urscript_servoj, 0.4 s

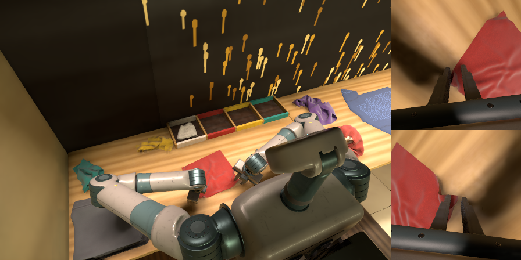R joints 65 32 -102 139 41 -97 166, 407 -117 22, 30 -2 -95, -80 -54 -25, 24. L joints 69 37 -104 138 43 -85 158, 418 117 19, 26 -8 -96, 76 -60 25, 24. Torso joints 736. Base. Camera -118 326 1097, 63 -25 -73, -37 -93 -1
servoj([1.1418, 0.5583, -1.7860, 2.4328, 0.7094, -1.6909, 2.8993]) # right
rq_move(208) # right
servoj([1.2028, 0.6379, -1.8172, 2.4027, 0.7500, -1.4780, 2.7602]) # left
rq_move(207) # left
set_torso([0.736])
set_base([0.000, 0.000, 0.0000])

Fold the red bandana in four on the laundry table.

servoj([1.1642, 0.5439, -1.7543, 2.4545, 0.7574, -1.7220, 2.9116]) # right
servoj([1.2301, 0.6319, -1.7904, 2.4266, 0.7963, -1.5030, 2.7691]) # left
